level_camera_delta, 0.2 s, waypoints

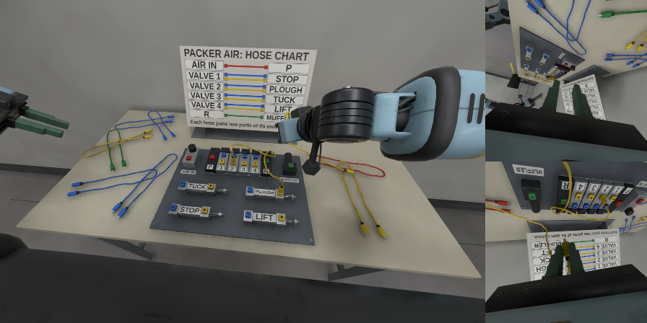R 118 297 352, -18 72 67, -97 -1 -26, 12. L -479 269 340, 72 67 18, -25 0 97, 25. Base. Head 5 50. Camera 522, 0 76 64, 100 0 0

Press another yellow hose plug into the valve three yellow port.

R460531485506505502488 L500500500500500500500
